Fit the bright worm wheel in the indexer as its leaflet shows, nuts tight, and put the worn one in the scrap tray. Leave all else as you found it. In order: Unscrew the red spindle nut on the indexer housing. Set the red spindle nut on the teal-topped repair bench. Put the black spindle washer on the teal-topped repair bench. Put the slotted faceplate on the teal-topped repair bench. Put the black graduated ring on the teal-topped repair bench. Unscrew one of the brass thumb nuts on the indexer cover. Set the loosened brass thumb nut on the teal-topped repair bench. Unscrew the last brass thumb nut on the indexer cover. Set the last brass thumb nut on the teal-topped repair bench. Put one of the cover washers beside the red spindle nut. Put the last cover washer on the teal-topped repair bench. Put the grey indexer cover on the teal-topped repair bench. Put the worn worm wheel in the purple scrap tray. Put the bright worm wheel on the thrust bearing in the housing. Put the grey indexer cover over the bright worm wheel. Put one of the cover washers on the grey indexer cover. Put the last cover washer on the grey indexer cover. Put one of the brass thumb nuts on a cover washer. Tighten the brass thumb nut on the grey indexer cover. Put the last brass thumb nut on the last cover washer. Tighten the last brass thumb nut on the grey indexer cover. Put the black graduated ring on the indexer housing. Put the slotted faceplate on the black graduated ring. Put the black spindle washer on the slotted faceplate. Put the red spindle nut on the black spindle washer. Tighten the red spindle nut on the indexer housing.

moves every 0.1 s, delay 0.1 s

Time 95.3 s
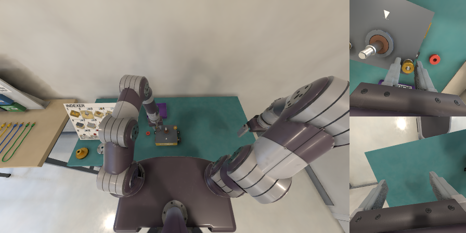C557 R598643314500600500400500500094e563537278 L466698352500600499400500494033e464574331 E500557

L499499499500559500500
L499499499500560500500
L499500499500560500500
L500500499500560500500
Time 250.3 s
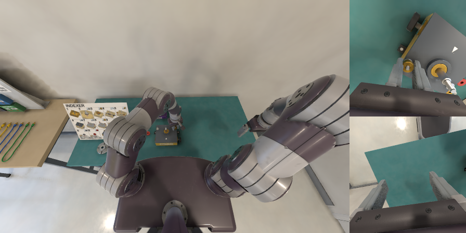C557 R598642314500600500400500500094e563536278 L500698353500600499408500462024e483581321 E500557

L499499499501559500500
L499499499501560500500
L499499499501560500500
L499499499501559501500
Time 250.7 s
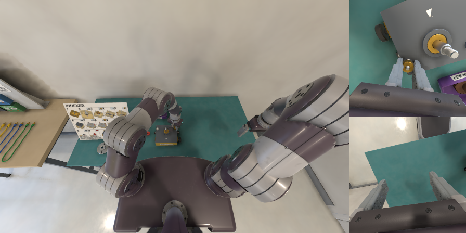C557 R598642314500600500400500500094e563536278 L500698353500600499418500558024e484581321 E500557

L499499499501560501500
L499499499501560501500
L499499499501558500500
L499499499501547500500
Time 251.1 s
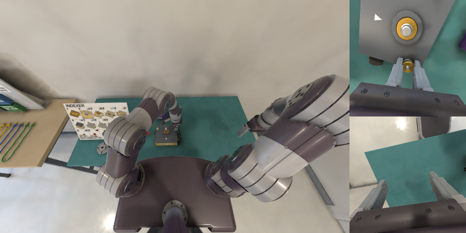C557 R598642314500600500400500500094e563536278 L500698353499600500494500600024e484581321 E500557

L499499499501535500500
L499499499501530500500
L499499499501530500500
Re500499500 L499499499501530500500e499502497
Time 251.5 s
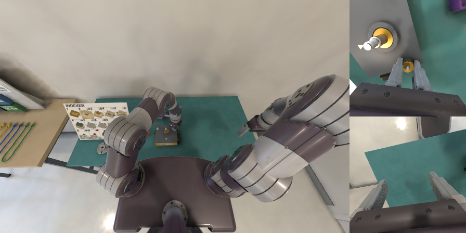C557 R598642314500600500400500500094e562536278 L500698353499600500551500586024e484581321 E500557

L499499499501529500500
L499499499500494500500
hold
hold
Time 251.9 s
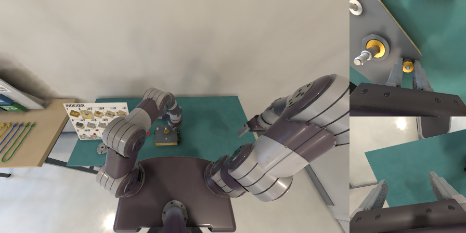C557 R598642314500600500400500500094e563536279 L500698353499600500569500572025e484581320 E500557

hold
hold
L499499499500511500500
L499499499500523500500
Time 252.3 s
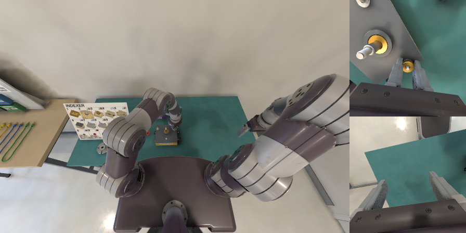C557 R598642314500600500400500500094e563536279 L500698353499600500566500575024e484581321 E500557

L499499499500529500500
L499499499500530500500
L499499499500528500500
L499499499500524500500
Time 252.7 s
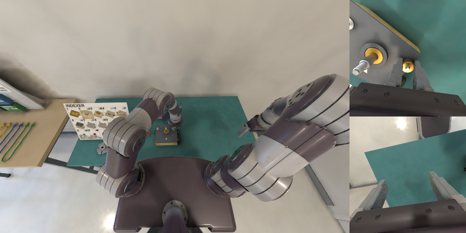C557 R598642314500600500400500500094e563536279 L500698353499600500590501543025e484581321 E500557

L499499499501515500500
hold
hold
L499499499500501499514
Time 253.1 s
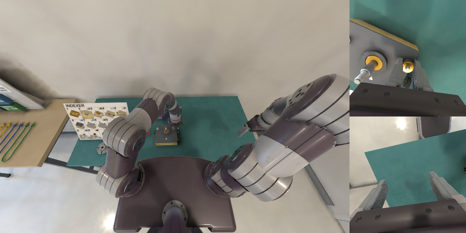C557 R598642314500600500400500500094e563536279 L500698353499600501596501527024e484581320 E500557

hold
L499499499500500500500
hold
hold
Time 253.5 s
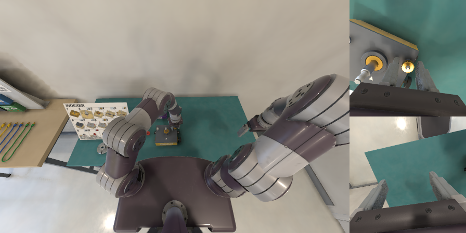C557 R598642314500600500400500500094e563536279 L500698353500600501596500526038e484581321 E500557

L499496499
L499492499
L499487498
L499481498500497500500
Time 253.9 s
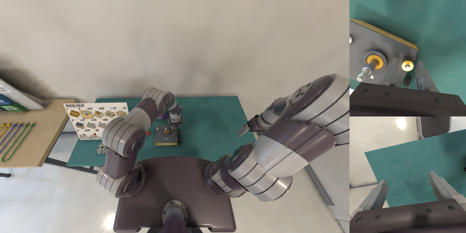C557 R598642314500600500400500500094e563536279 L500696353500600501596500526038e483580320 E500557

L496474500500480500500
L491470501500462500505
L477469503499453499500
L463472506499451499497
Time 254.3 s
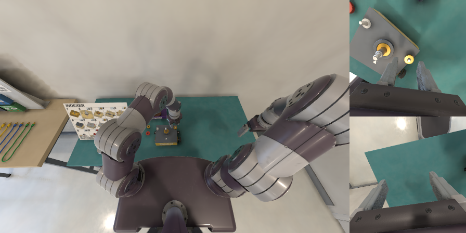C557 R598642314500600500400500500094e562536279 L497685354499600501580500560043e481572317 E500557

L452483508499451500500
L446496509500451501500
L445506509500451501500
L446513509500451500500
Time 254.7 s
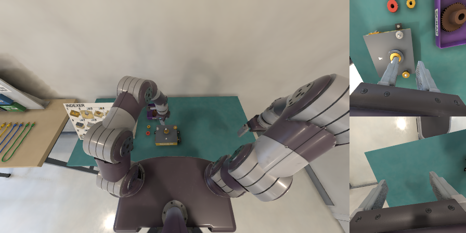C557 R598642314500600500400500500094e563536279 L477680357500600500519500598040e469566317 E500557

L448521509500451500500
L451526508500451501500
L456531506500451501500
L462534505500451501500
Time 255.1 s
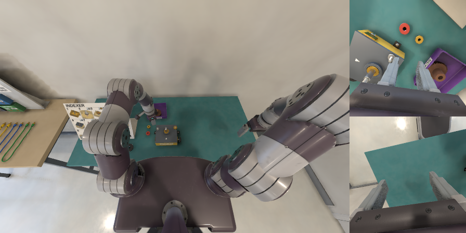C557 R598642314500600500400500500094e563536279 L456689361500600499449501586040e457572323 E500557

L472534504500451500500
L482531502501451500500
L490524500501451501500
L495518499500454501500
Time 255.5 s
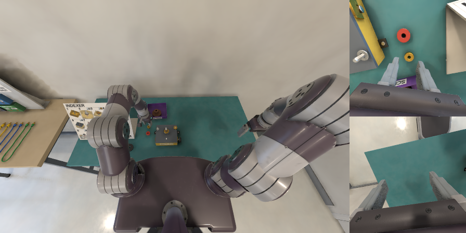C557 R598642314500600500400500500094e563536278 L446703362500600499405501530040e449583329 E500557

L498512499500472500500
L499507499501490500500
L500503499
L500501499
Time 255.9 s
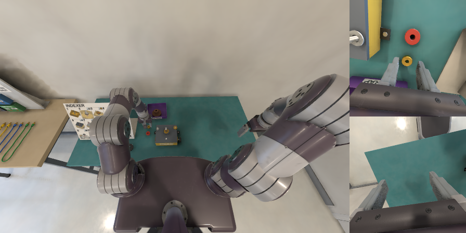C557 R598642314500600500400500500094e563536278 L445708362500600499400500495040e448589330 E500557

hold
hold
L501504499
L501509499
L500512499
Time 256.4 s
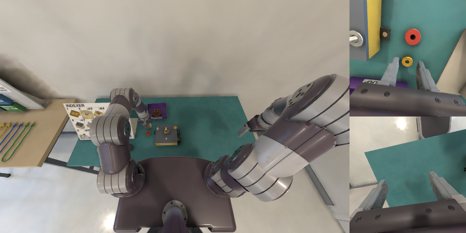C557 R598642314500600500400500500094e563536279 L445709363500600499400500495040e448590331 E500557

L500511500
L500509499
L500505499
hold
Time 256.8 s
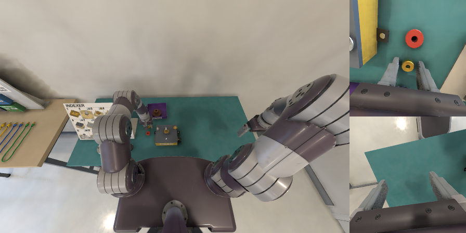C557 R598642314500600500400500500094e563536278 L446714363500600499400500495040e449594332 E500557

hold
L499499499500500500460
hold
hold
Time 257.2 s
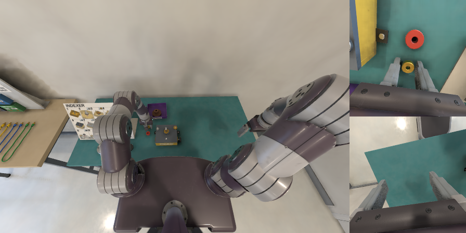C557 R598642314500600500400500500094e563536279 L445714362500600499400500495025e448594332 E500557

hold
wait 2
L500495499
L500489499500496500500
L501483499500477500500
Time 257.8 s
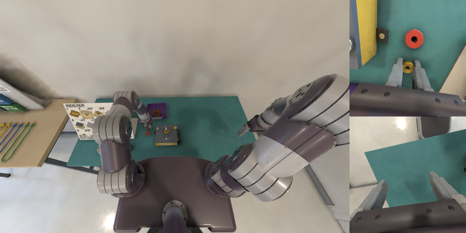C557 R598642314500600500400500500094e563536278 L445713362500600500400500495024e449594332 E500557

L501478498500456500500
L503471497500447499500
L507466495500445499500
L514463492500444499500
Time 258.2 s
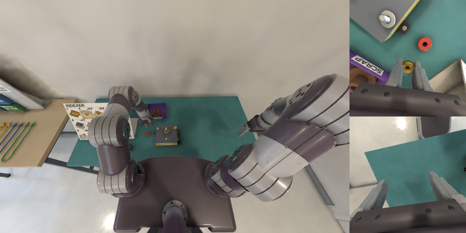C557 R598642314500600500400500500094e563536278 L447703362500600500423500436024e449585329 E500557

L521463488499444499500
L528471485499445499500
L532481483500445499500
L530491484500444499500
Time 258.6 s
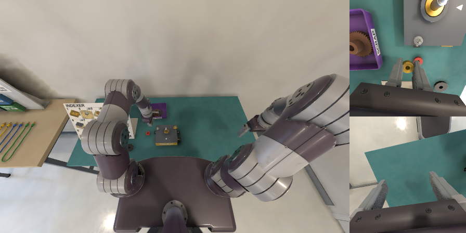C557 R598642314500600500400500500094e563536279 L456689357500600500496501400024e455572323 E500557

L524499486499445499500
L516505490499445499500
L509508494500448499500
L504507497500467500500
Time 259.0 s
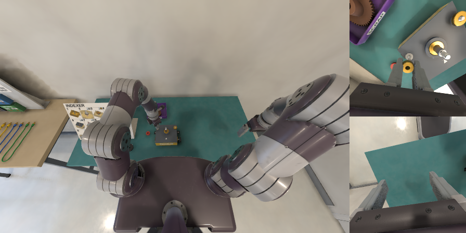C557 R598642314500600500400500500094e563536279 L465689352500600500571500430024e461570321 E500557

L501505499500488500500
hold
L499500499
hold
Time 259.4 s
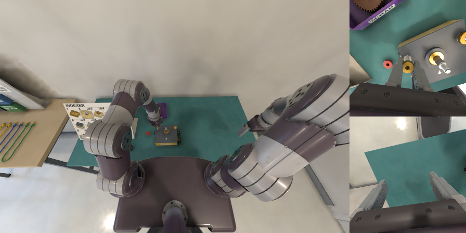C557 R598642314500600500400500500094e563536279 L466692352500600500584500445024e462572322 E500557

hold
L499500499
L499501499
L499501499
L499502499
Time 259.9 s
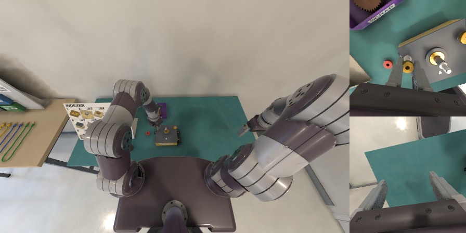C557 R598642314500600500400500500094e563536279 L466692352500600500583500445024e462572322 E500557

L499502499
L499502499
L500503499
L500503499
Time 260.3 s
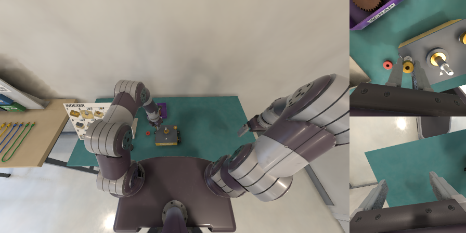C557 R598642314500600500400500500094e563536279 L466693352500600500583500445024e462573322 E500557

L499503499
L499503499
L500503499
L500504499
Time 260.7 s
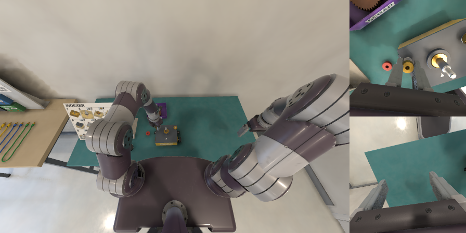C557 R598642314500600500400500500094e563536279 L466695352500600500583500445024e462574323 E500557

L499504499
L499504499
hold
L499499499
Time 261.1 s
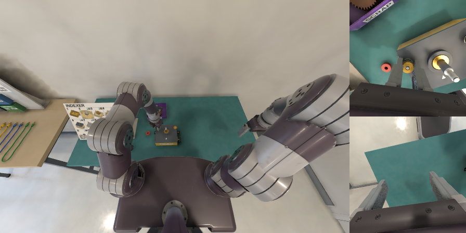C557 R598642314500600500400500500094e563536279 L466697352500600500583500445024e462576324 E500557

hold
hold
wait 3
L499499499501504500500
L500499499501525500500
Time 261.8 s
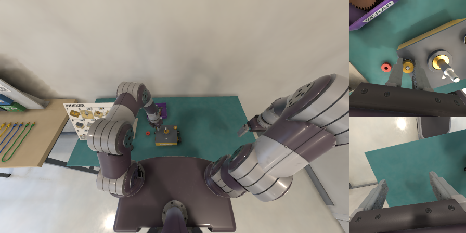C557 R598642314500600500400500500094e563536279 L466697352500600500583500444024e462576324 E500557

L500500499501547500500
L500500499501558500500
L500500499501560501500
L500500499501559501500
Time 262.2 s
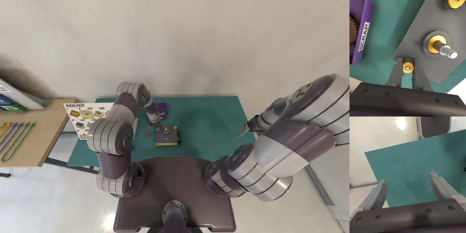C557 R598642314500600500400500500094e563536279 L466697352501600500528500404024e463576324 E500557

L500500499500559500500
L500500499500560500500
L500500498500560500500
L500500498500560500500
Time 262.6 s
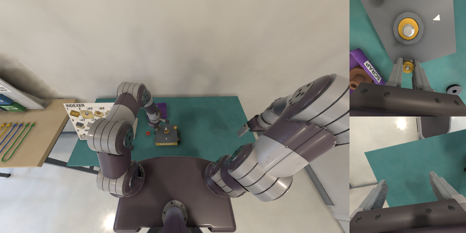C557 R598642314500600500400500500094e563536279 L466697352500600500443500418024e463576324 E500557

L500500498500559500500
L500500498500559500500
L500500498500560500500
L500500498500560500500
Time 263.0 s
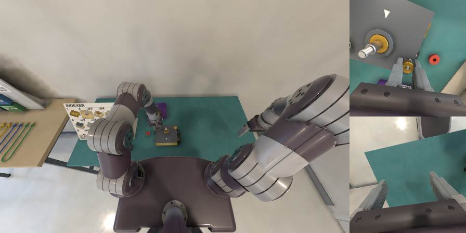C557 R598642314500600500400500500094e563536279 L466697352500600499400500493024e463576324 E500557

L500500498501559500500
L500500498501559501500
L499500498500560501500
L499499498500560501500
